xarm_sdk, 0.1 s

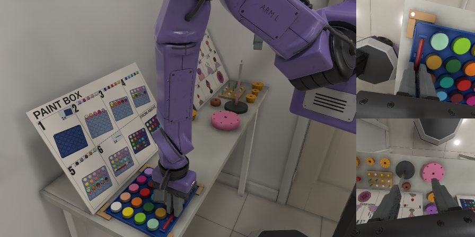R 384 -127 1089, 0 0 -100, -50 87 0, 60. L 254 450 806, 0 -1 -100, 97 26 0, 10. Base. Camera -70 778 1335, 60 -63 -50, -73 -69 0
right.set_servo_cartesian([384.3, -127.0, 1089.1, 179.9, 0.2, -150.1])
right.set_gripper_position(540)
left.set_servo_cartesian([253.9, 450.3, 806.0, -179.9, 0.4, 105.1])
left.set_gripper_position(92)
base.move(0.0, 0.0, 0.0)

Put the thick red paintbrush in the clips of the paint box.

right.set_servo_cartesian([384.4, -127.1, 1088.9, 179.9, 0.2, -150.1])
left.set_servo_cartesian([253.3, 451.1, 805.9, -179.6, -0.1, 105.1])
left.set_gripper_position(65)
base.move(0.0, -0.1, 0.0)
